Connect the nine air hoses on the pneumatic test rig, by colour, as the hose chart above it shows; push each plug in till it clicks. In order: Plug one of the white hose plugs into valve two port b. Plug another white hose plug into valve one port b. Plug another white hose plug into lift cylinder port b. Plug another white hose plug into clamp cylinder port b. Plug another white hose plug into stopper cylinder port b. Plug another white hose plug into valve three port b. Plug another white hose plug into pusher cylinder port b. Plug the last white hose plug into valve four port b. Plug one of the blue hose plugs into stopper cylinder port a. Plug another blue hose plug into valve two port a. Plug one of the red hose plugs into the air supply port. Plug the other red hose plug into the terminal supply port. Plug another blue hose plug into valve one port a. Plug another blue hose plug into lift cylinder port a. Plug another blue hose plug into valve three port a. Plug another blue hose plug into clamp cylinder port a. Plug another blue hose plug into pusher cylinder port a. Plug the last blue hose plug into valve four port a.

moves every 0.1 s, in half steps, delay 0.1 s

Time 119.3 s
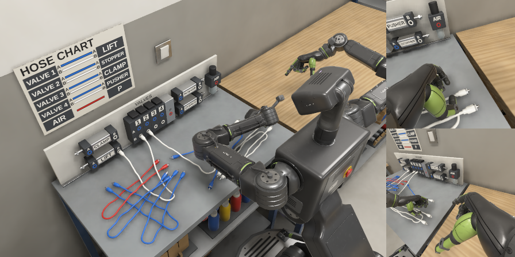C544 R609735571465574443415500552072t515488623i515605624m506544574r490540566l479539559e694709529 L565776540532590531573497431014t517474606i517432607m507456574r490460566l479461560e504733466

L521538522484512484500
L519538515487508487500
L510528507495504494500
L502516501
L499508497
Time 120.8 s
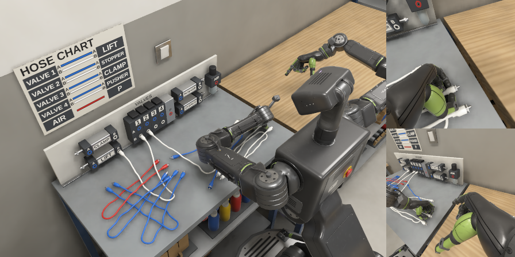C544 R609735571465574443415500552072t515488623i515605624m506544574r490540566l479539559e694709529 L569786545542589519567484427005t517468606i518440608m507456574r490460566l479461560e507739466

Lt501499499i501503499m500500499
Lt501492495i502508495m500500497r500500497l500500498
Lt502485492i503513491
Lm500500497r500500497l501500497
Lt501488495i502513493m500500497r500500497l501500497
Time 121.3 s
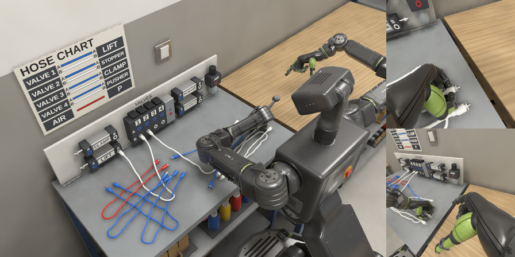C544 R609735571465574443415500552072t515488623i515605624m506544574r490540566l479539559e694709529 L569786545542589519567484427002t517466605i518442607m507456572r490460564l479461558e507739466

Lt502486494i503514492m500500497r500500497
Lt502485492i503516490m500500497r500500497l500500498
Lt502484491i501517489m500500497r500500497l500500498
Lm500500497l500500498
Lm500500497r500499497l500499498
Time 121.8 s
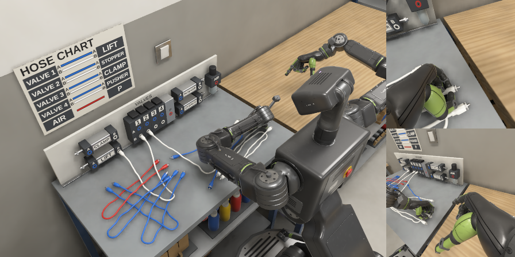C544 R609735571465574443415500552072t515488623i515605624m506544574r490540566l479539559e694709529 L569786545542589519567484427002t517466605i519442608m507456567r491460560l479461554e507739466

L499492497m500500497l500499498e499492502
L499484497e499486504
L499470497t502486493i502515490m500499498r499499499l500499499e498484503
L499460497t502491496i502511493m500499498r499499499l500499499e500476507
L499462497t502494497i501509495e499482504
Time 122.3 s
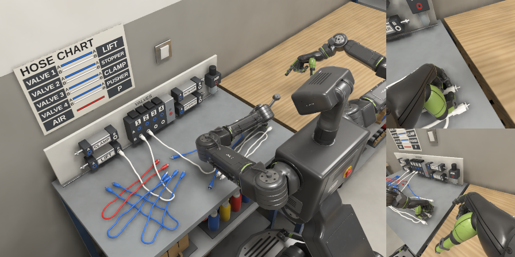C544 R609735571465574443415500552072t515488623i515605624m506544574r490540566l479539559e694709529 L569782544542589519567483428002t517466606i520442608m507456563r490459557l479459552e506735467

L501474498r500499499l500499499e501490503
L501486498e502492504
Lr500498499
L499498497
R499496497
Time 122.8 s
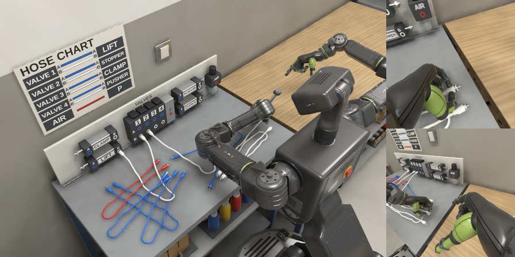C544 R609735571465574443415500552072t515488623i515605624m506544574r490540566l479539559e694709529 L569777545542589519567483428003t518466606i519442608m507455562r490457556l478458551e506733467

hold
hold
hold
hold
hold
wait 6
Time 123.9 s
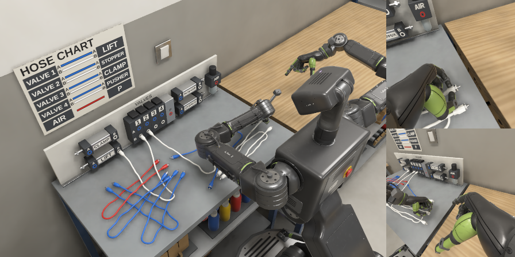C544 R609735571465574443415500552072t515488623i515605624m506544574r490540566l479539559e694709529 L569777544542589519567483428002t519466606i519443608m507455562r490457556l478458551e506733467

hold
hold
hold
hold
hold
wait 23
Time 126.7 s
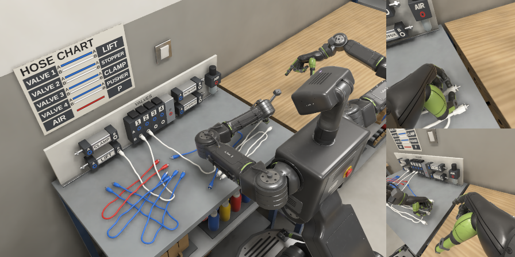C544 R609735571465574443415500552072t515488623i515605624m506544574r490540566l479539559e694709529 L569777544542589519567483428003t519466606i519442608m507455562r490457556l478458551e506733467

hold
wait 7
Lt500494497i501509494
hold
hold
hold
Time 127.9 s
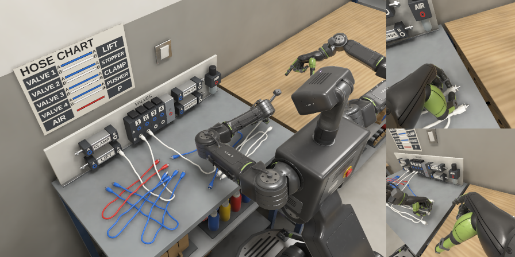C544 R609735571465574443415500552072t515488623i515605624m506544574r490540566l479539559e694709529 L569777544542589519567483428003t518467606i518442608m507455562r490457556l478458551e506733467

hold
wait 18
L493496500500496500500
L482492502502490501500
L464486507505480503500
L446482511505470506500
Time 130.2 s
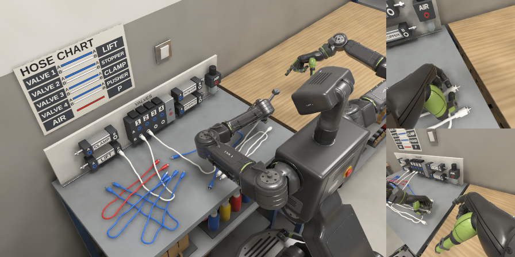C544 R609735571465574443415500552072t515488623i515605624m506544574r490540566l479539559e694709529 L565776546540589523573485433003t518467606i518442608m507455562r490457556l478458551e505733467

L431478516507464507500
L423476517506458509500
L422476519505456511500e504478508
L423476520508458510500t500493497i502510493
L423474513506458509500t500494498i502509494
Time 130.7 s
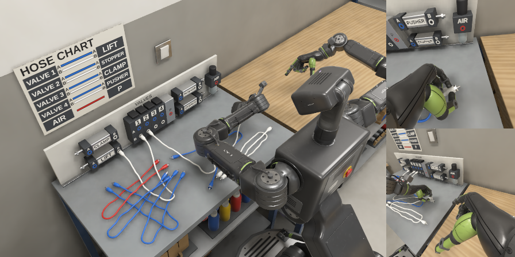C544 R609735571465574443415500552072t515488623i515605624m506544574r490540566l479539559e694709529 L543771552520589540593495464003t518467606i518442608m507455562r490457556l478458551e505729467

L422472505504458508500
L424472494503460507500
L423472481502462504500e491482496
L423468474502464501500
L424468470500464500500
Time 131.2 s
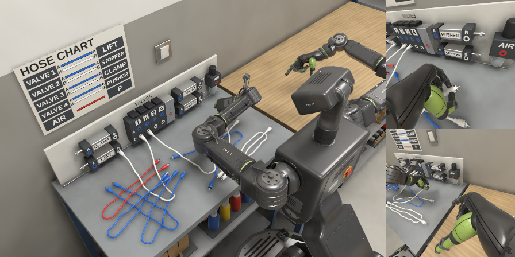C544 R609735571465574443415500552072t515488623i515605624m506544574r490540566l479539559e694709529 L521763550500589546600500501003t518467607i519443608m507455562r490457556l478458551e502725466

L425468468500464500500
L425466468500464500500
L422470466500464500500e485482490
L422472461499464502500e481474485
L428476453499466502500e480468484
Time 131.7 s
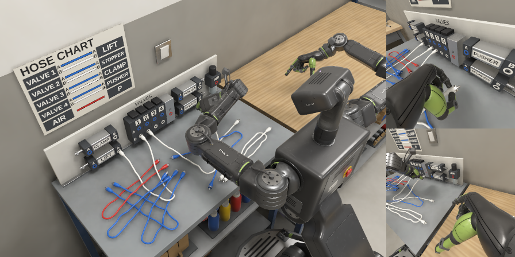C544 R609735571465574443415500552072t515488623i515605624m506544574r490540566l479539559e694709529 L499755541484589543594500535003t518467607i519443608m507455562r490457556l478458551e497721461

L436480449498468499500e476464479
L439482444500468500500e476462474
L440486439500466500500e478456473
L441486438500466500500e478450468
L438482438500468500500t499492497i502509494e483444471
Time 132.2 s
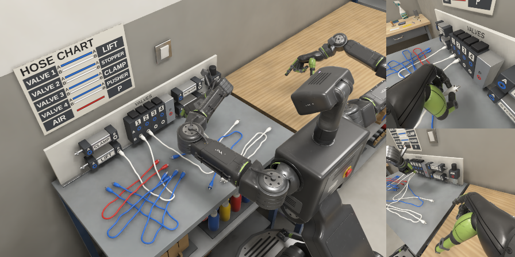C544 R609735571465574443415500552072t515488623i515605624m506544574r490540566l479539559e694709529 L482751525472589536578499562003t518467607i519443608m507455562r490457556l478458551e490709453

L440484439498468499500t499490496i502511493e487444469
L436488437498468499500t500492496i502510493e490446469
L439492437500474500500i502509494e489450463
L442494433500478500500t500491496i502511493e482470459
L442498429498480499500t500492496i502510493e476492454
